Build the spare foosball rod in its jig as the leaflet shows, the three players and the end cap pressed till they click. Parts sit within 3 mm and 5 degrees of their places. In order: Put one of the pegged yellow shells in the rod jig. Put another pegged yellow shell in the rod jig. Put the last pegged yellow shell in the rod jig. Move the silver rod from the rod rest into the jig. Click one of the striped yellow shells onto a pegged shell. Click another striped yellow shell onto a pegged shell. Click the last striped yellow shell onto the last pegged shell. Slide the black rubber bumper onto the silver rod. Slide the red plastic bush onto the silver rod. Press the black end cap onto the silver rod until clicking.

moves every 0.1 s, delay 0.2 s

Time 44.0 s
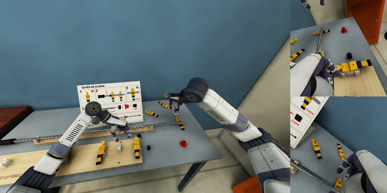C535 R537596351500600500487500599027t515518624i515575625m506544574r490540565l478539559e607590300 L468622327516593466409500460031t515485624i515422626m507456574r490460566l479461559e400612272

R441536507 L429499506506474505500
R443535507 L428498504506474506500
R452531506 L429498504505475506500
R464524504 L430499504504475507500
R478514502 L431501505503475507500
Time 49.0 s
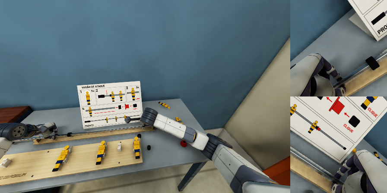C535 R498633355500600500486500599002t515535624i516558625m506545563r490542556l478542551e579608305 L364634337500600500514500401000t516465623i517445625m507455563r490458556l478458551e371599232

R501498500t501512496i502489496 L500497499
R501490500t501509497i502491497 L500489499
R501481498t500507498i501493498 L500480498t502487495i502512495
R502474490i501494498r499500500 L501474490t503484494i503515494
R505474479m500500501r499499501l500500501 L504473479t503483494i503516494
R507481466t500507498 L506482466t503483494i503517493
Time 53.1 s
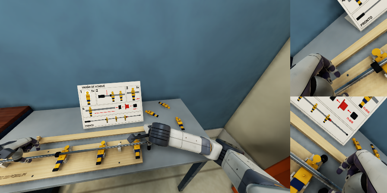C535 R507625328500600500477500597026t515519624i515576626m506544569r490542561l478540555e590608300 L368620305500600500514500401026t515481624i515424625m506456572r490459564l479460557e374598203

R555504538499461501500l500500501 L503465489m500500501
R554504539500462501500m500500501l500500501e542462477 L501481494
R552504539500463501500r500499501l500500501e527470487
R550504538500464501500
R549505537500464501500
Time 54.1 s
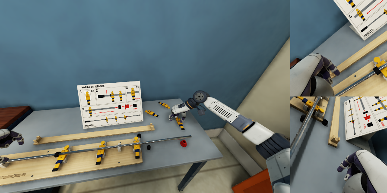C535 R553626361500600500402500518032t515514624i515579626m506544574r490540566l479539559e618586292 L369599299500600500514500401032t515486624i515421625m506457574r490459566l479461560e371593205

hold
R503500501501498499500
hold
hold
hold
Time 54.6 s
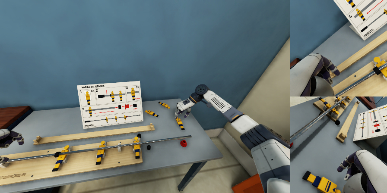C535 R565627370499600500401499487032t515515624i515579625m506544574r490540566l479539559e611585300 L369599299500600500514500401032t515486624i515421625m506457574r490459566l479461560e371593205

hold
L500501500
R499501500 L500502501
hold
hold
hold
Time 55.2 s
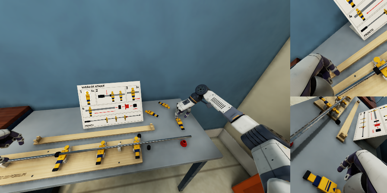C535 R565627370500600500401500488032t515515624i515579625m506544574r490540566l479539559e611585300 L369600299500600500514500401032t515486624i515421625m506457574r490459566l479461560e371593205

hold
R501515499500499500500
R501528497499498500500
R501531497499498500500 L500500500
R500522498
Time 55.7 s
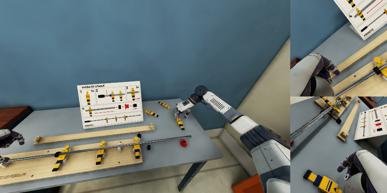C535 R565631370500600500401500487032t515515624i515579625m506544574r490540566l479539559e611586300 L369600299500600500514500401032t515486624i515421625m506457574r490459566l479461560e371593205

R500513499
R500506499
hold
R500501500
Rt500506500i500494500
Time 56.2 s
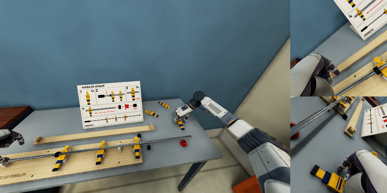C535 R565639369500600500401500485032t515515624i515579625m506544574r490540566l479539559e610590299 L369600299500600500514500401032t515486624i515421625m506457574r490459566l479461560e371593205

R500500500t500503500i500497500
Rt501515498i502485498m500500498r500500498l500501499
Rt500504500i500494500m499500500r501500500l500500501
Rt500502500i500496500r500500501l500500501
Rt500502500i500496499m500500501r500500501
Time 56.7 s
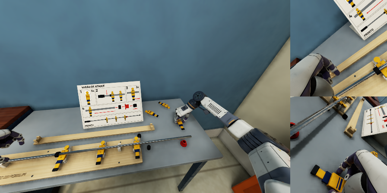C535 R565639369500600500401500485023t515521624i515573625m506544574r490540565l479539559e610590299 L369600299500600500514500401032t515486624i515421625m506457574r490459566l479461560e371593205

Rt501519495i502481494m501500498r500500498l500501498
Rt503531489i505469488m501500497r500500497l501500497
R500498500t503533488i505468487m500500497r500500497l501500497
R500492500m500500497r500500497l501501497
R500484500t502530489i505472489m500500497r500500497l501500497
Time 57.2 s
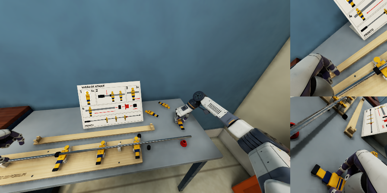C535 R565639369500600500401500485014t516526623i515566624m507543571r490540564l479539557e610590299 L369600299500600500514500401032t515486624i515421625m506457574r490459566l479461560e371593205

R500474500t502525492i504478492m500500497r500500497l500500498
R500466499t502518495i500483495m500500497r500500497l500500498e506485502
R500466499t505515497i498486496m500500497l500500498
R500472499t505512498i500488497m500500497r500501497l500501498
R500484500t503508498i501492498m500500497
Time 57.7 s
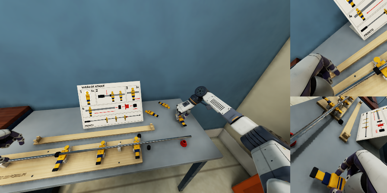C535 R565628368500600500401500485014t514526624i516567625m507543567r490540559l479540554e611586299 L369600299500600500514500401032t515486624i515421625m506457574r490459566l479461560e371593205

Rt501506499i500495499m500501498l500501499
Rt499504499i500496499r499502499l500501499
Rt499506499i500495499m500501501r499502500l500501500
Rt500507498i501493498m500501500
R493498496t500509498i501492498r500501500
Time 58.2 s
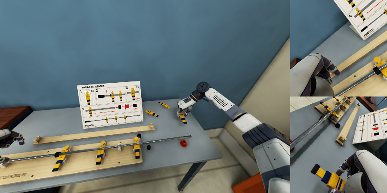C535 R565622368500600500401500485016t516524624i515568625m507544563r490542557l479541551e612583299 L369600299500600500514500401032t515486624i515421625m506457574r490459566l479461560e371593205

R482496489l500500499
R467493480t501513497i502488497r500500499
R455491472501499500500t501515496i502485496
R448490467t501516496i502484496
R445492465m500500499
